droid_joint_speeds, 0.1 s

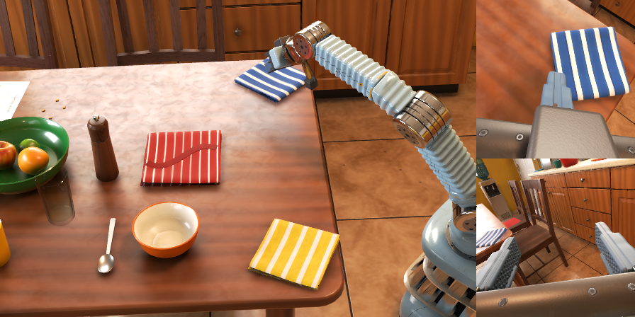R joints 52 -59 4 133 75 61 97, 307 -278 200, 98 18 -7, 18 -98 -8, 94. L joints 34 13 43 75 -24 51 -14, 630 315 120, 72 -12 -69, -26 -96 -9, 0. Torso joints 217. Camera -478 1533 1195, 55 -54 -64, -72 -69 -4

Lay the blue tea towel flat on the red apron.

[0.00, 0.00, 0.00, 0.00, 0.00, 0.00, 0.00, 0.00, -0.49, 0.61, -0.07, -0.43, -0.91, 0.05, -1.07, 1.00, 0.000]
